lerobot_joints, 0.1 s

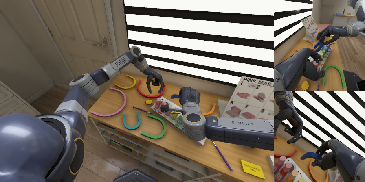R joints 24 98 -115 116 9 -79 116, 537 -40 237, 59 8 -80, 80 5 60, 13, tips 14 31 124, 24 59 125, 6 59 125, -10 43 56, -22 42 50. L joints 31 77 -70 52 118 -90 -28, 529 102 228, -55 -27 -79, -46 89 1, 34, tips 15 -22 125, 24 -71 126, 6 -71 126, -10 -40 66, -22 -39 60. Torso joints 554. Base. Camera 109 33 656, 64 28 -72, 40 -92 0
{"right_j1.pos": 24.3, "right_j2.pos": 97.8, "right_j3.pos": -114.5, "right_j4.pos": 115.5, "right_j5.pos": 9.1, "right_j6.pos": -78.7, "right_j7.pos": 115.5, "right_grip.pos": 13, "right_thumb_x.pos": 14.4, "right_thumb_y.pos": 31.2, "right_thumb_z.pos": 123.9, "right_index_x.pos": 23.8, "right_index_y.pos": 58.8, "right_index_z.pos": 124.8, "right_middle_x.pos": 5.5, "right_middle_y.pos": 59.1, "right_middle_z.pos": 125.1, "right_ring_x.pos": -10.0, "right_ring_y.pos": 42.8, "right_ring_z.pos": 55.5, "right_little_x.pos": -21.9, "right_little_y.pos": 41.7, "right_little_z.pos": 50.4, "left_j1.pos": 30.6, "left_j2.pos": 77.3, "left_j3.pos": -70.3, "left_j4.pos": 52.5, "left_j5.pos": 117.6, "left_j6.pos": -90.0, "left_j7.pos": -28.2, "left_grip.pos": 35, "left_thumb_x.pos": 15.3, "left_thumb_y.pos": -22.4, "left_thumb_z.pos": 124.6, "left_index_x.pos": 24.0, "left_index_y.pos": -71.0, "left_index_z.pos": 125.7, "left_middle_x.pos": 6.1, "left_middle_y.pos": -71.4, "left_middle_z.pos": 125.7, "left_ring_x.pos": -10.2, "left_ring_y.pos": -40.3, "left_ring_z.pos": 66.0, "left_little_x.pos": -21.8, "left_little_y.pos": -39.1, "left_little_z.pos": 59.6, "t1.pos": 553.8, "forward.pos": 0.0, "left.pos": 0.0, "turn_left.pos": 0.0}

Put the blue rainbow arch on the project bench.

{"right_j1.pos": 25.1, "right_j2.pos": 97.5, "right_j3.pos": -118.4, "right_j4.pos": 120.0, "right_j5.pos": -1.0, "right_j6.pos": -76.6, "right_j7.pos": 118.0, "right_grip.pos": 0, "right_thumb_x.pos": 15.9, "right_thumb_y.pos": 49.4, "right_thumb_z.pos": 118.3, "right_index_x.pos": 22.0, "right_index_y.pos": 49.6, "right_index_z.pos": 121.6, "right_middle_x.pos": 5.7, "right_middle_y.pos": 49.9, "right_middle_z.pos": 120.4, "right_ring_x.pos": -10.1, "right_ring_y.pos": 42.7, "right_ring_z.pos": 55.8, "right_little_x.pos": -21.2, "right_little_y.pos": 40.9, "right_little_z.pos": 51.1, "left_j1.pos": 24.9, "left_j2.pos": 78.0, "left_j3.pos": -68.8, "left_j4.pos": 45.1, "left_j5.pos": 120.3, "left_j6.pos": -92.5, "left_j7.pos": -27.8, "left_grip.pos": 35, "left_thumb_x.pos": 15.4, "left_thumb_y.pos": -22.3, "left_thumb_z.pos": 124.5, "left_index_x.pos": 24.0, "left_index_y.pos": -71.1, "left_index_z.pos": 125.7, "left_middle_x.pos": 6.0, "left_middle_y.pos": -71.0, "left_middle_z.pos": 125.7, "left_ring_x.pos": -10.2, "left_ring_y.pos": -40.3, "left_ring_z.pos": 66.1, "left_little_x.pos": -21.5, "left_little_y.pos": -39.1, "left_little_z.pos": 59.7, "t1.pos": 553.6, "forward.pos": 0.0, "left.pos": 0.0, "turn_left.pos": 0.0}
